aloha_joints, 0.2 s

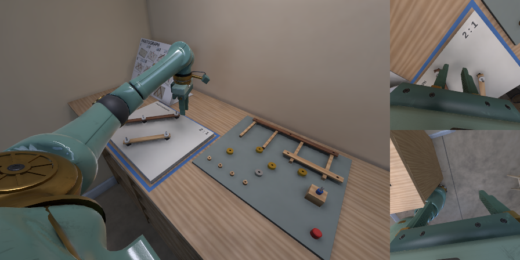R joints 169 83 -133 107 164 -147 83, 381 -469 1098, 0 0 -100, 0 -100 0, 110. L joints 72 54 -36 72 122 -145 1, 545 485 949, -1 -1 -100, -88 -47 1, 31. Torso joints 264. Base. Camera 160 59 1309, 56 53 -63, 69 -73 0
[1.250, 0.939, -0.630, 1.253, 2.121, -2.535, 0.014, 0.28, 2.956, 1.449, -2.317, 1.862, 2.860, -2.567, 1.448, 1.00, 0.264, 0.000, 0.000, 0.000]

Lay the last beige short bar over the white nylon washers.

[1.273, 0.881, -0.613, 1.168, 2.038, -2.521, -0.116, 0.28, 2.957, 1.450, -2.318, 1.862, 2.863, -2.569, 1.451, 1.00, 0.264, 0.000, 0.000, 0.000]
